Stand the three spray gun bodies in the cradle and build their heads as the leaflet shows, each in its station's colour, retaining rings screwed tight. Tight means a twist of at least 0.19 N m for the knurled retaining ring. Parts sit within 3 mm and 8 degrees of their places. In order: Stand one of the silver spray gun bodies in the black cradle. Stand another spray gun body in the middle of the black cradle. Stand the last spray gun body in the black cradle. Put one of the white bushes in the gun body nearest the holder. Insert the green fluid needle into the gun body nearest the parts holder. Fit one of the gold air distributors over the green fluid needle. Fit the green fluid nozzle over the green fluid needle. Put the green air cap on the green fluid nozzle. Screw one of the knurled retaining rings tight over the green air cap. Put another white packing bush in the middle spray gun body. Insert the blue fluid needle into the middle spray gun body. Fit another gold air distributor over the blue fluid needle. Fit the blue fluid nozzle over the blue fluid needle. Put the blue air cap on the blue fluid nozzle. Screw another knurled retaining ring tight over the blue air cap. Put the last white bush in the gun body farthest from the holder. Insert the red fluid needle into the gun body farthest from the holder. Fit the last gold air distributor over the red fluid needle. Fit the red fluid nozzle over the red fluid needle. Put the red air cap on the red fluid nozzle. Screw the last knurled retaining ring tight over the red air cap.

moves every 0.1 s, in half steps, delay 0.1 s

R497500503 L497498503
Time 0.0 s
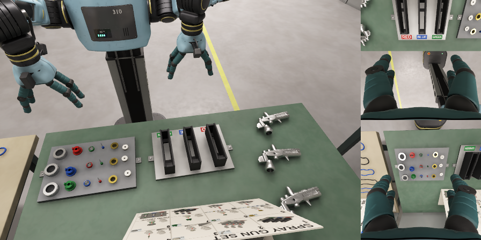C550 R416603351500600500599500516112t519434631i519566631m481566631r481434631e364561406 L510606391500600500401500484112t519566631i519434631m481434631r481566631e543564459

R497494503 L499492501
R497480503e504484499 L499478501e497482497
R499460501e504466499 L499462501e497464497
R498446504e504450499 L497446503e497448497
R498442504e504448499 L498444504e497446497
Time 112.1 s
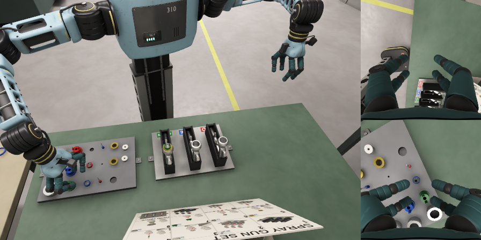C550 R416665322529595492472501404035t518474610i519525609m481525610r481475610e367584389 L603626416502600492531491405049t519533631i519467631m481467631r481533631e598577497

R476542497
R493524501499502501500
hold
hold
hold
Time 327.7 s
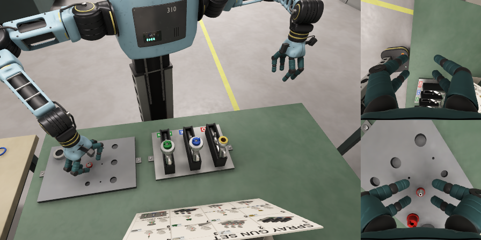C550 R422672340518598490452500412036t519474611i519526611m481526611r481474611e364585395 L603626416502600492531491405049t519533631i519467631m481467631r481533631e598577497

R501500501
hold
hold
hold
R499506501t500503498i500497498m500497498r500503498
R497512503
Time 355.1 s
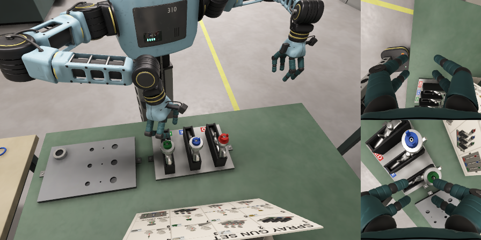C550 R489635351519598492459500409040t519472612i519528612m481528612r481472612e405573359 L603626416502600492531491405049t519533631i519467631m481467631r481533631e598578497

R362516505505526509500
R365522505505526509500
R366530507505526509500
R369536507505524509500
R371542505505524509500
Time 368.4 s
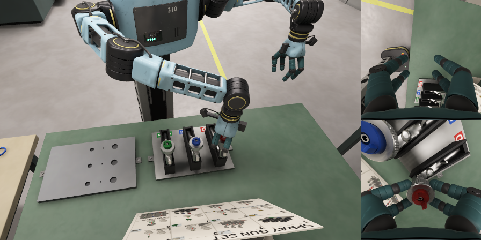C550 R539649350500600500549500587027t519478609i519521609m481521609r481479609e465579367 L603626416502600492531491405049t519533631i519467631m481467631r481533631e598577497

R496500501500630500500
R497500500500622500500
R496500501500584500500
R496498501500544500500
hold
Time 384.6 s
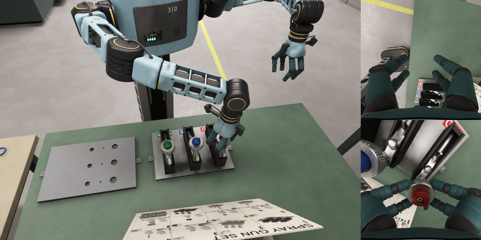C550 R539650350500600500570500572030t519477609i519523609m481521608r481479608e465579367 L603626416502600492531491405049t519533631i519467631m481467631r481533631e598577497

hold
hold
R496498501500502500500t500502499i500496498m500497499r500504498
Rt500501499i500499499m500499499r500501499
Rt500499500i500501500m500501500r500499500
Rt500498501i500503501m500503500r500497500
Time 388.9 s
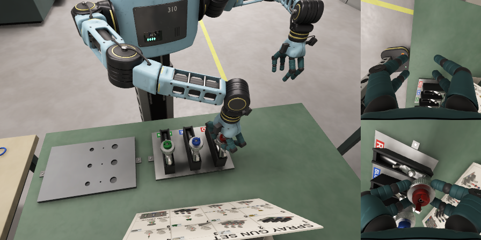C550 R539650350500600500555500417031t519477609i519524609m481522609r481478609e464584367 L603626416502600492531491405049t519533631i519467631m481467631r481533631e598577497

R496498501500612500500i500490495
R496498501500624500500m500492496
R496498501500626500500
R496498501500628500500
R497498500500628500500e503488503
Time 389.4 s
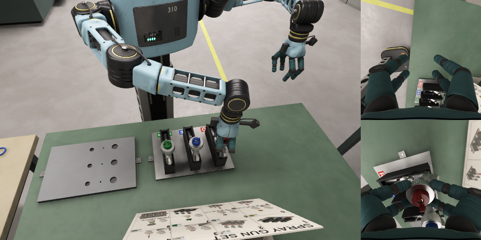C550 R539650350500600501482501402029t519477608i519522609m481520608r481478609e464584367 L603626416502600492531491405049t519533631i519467631m481467631r481533631e598577497

R497498500500628500500
R497498500500626500500
R497498503500626500500
R496498501499626501500
R496498501499628501500
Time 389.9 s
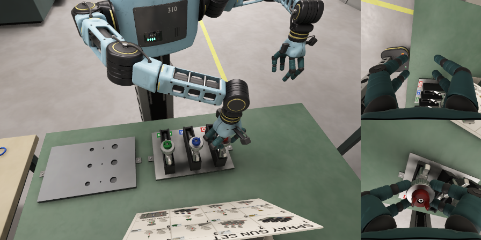C550 R539650350500600501409500458029t519477608i519522609m481520608r481478609e465582367 L603626416502600492531491405049t519533631i519467631m481467631r481533631e598577497

R497498500500628500500
R497498500500626500500
R496498501500626500500
R496498501500626500500
R496498501500628500500
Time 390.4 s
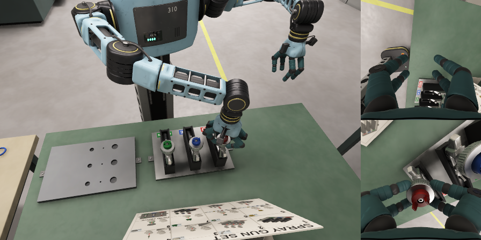C550 R539650350500600500414500551029t519477608i519522609m481520608r481478609e465581367 L603626416502600492531491405049t519533631i519467631m481467631r481533631e598577497

R496498501500628500500
R496498501500626500500
R496498501500626500500
R496498501500626500500
R496498501500628500500
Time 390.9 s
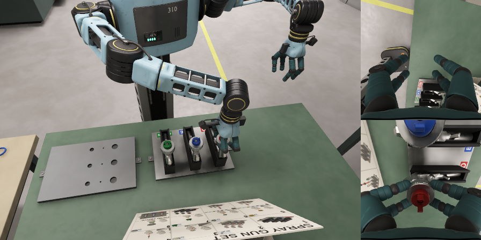C550 R539651350500600500492500600029t519477608i519522609m481520608r481478608e465580367 L603626416502600492531491405049t519533631i519467631m481467631r481533631e598577497

R496498501500628500500
R497498503500620500500
R497498503501586499500
hold
hold
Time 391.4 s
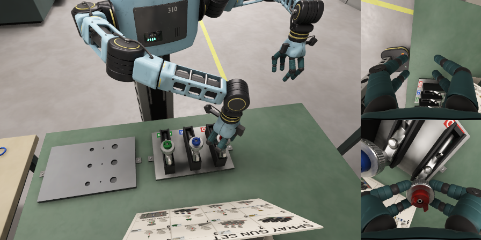C550 R539651350500600499571500570027t519478607i519521609m481521608r481479608e465579367 L603626416502600492531491405049t519533631i519467631m481467631r481533631e598577497

R494498503500508500500
hold
hold
Rt500504498i500493496m500494496r500506497
Rt500502499i500498499m500498499r500502499
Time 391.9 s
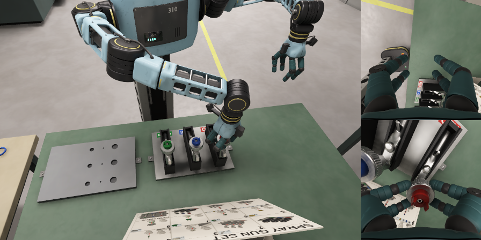C550 R539651350500600500575500566028t519478608i519521609m481521608r481479608e465579367 L603626416502600492531491405049t519533631i519467631m481467631r481533631e598577497

Rt500499500i500501500m500502500r500499500
Rt500499501i500502500m500504501r500497501
Rt500498502i500503501m500504502r500496502
Rt500496504i500505503m500506504r500495503
Rt500496504r500495503
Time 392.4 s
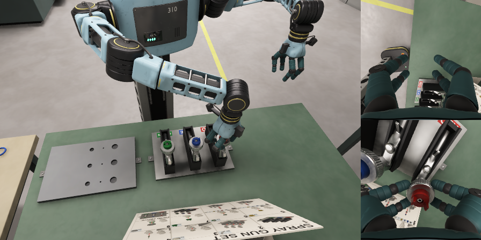C550 R539650350500600500576500564033t519475609i519524609m481524609r481476609e465579367 L603626416502600492531491405049t519533631i519467631m481467631r481533631e598577497

Rt500498502i500503502m500503502
R497498500i500501500r500499501
R497488500
R496476501
R497454503
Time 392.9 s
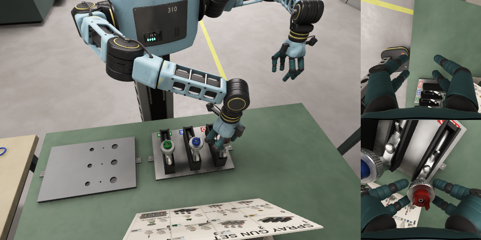C550 R539650350500600500577500564039t519472612i519527611m481528612r481472612e465579367 L603626416502600492531491405049t519533631i519467631m481467631r481533631e598577497

R497436503
R499422501
R496420501
R496434501
R496454501
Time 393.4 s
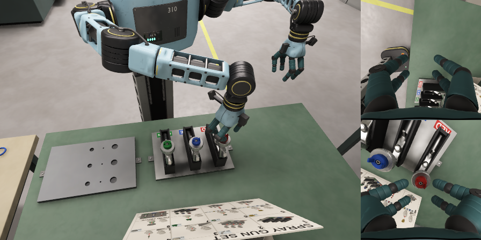C550 R539635350500600500577500564039t519472612i519527611m481528612r481472612e464573367 L603626416502600492531491405049t519533631i519467631m481467631r481533631e598577497

R496476501
hold
hold
hold
hold
R489488499
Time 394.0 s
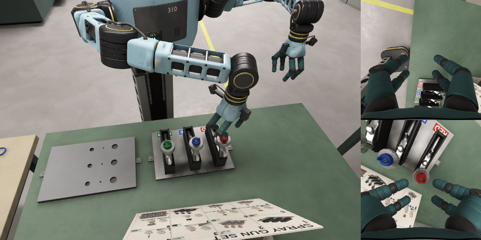C550 R539631350500600500577500564039t519472612i519527611m481528612r481472612e464570367 L603626416502600492531491405049t519533631i519467631m481467631r481533631e598577497

R477476499
R458452495
R438432491
R426418489
R424416490
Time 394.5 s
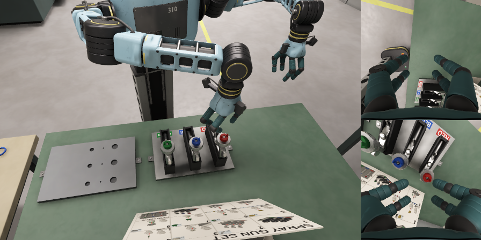C550 R532623349500600499577500564039t519472612i519527611m481528612r481472612e457566364 L603626416502600492531491405049t519533631i519467631m481467631r481533631e598577497

R440432492
R458452495
R477474499
hold
hold
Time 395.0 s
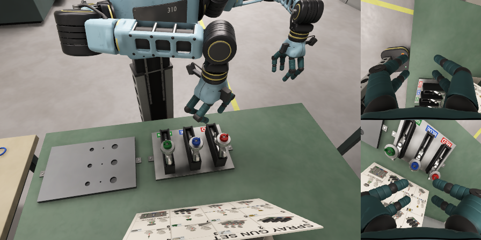C550 R522611347500600500577500564039t519472612i519527611m481528612r481472612e446559362 L603626416502600492531491405049t519533631i519467631m481467631r481533631e598577497

hold
hold
hold
hold
hold
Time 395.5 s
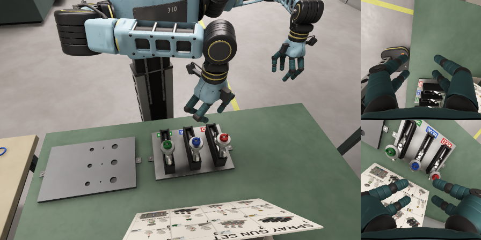C550 R522611347500600500577500564039t519472612i519527611m481528612r481472612e446559362 L603626416502600492531491405049t519533631i519467631m481467631r481533631e598577497

hold
hold
hold
hold
hold
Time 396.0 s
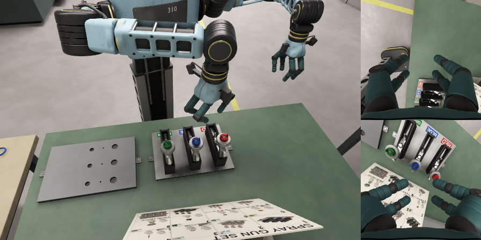C550 R522611347500600500577500564039t519472612i519527611m481528612r481472612e446559362 L603626416502600492531491405049t519533631i519467631m481467631r481533631e598577497

done
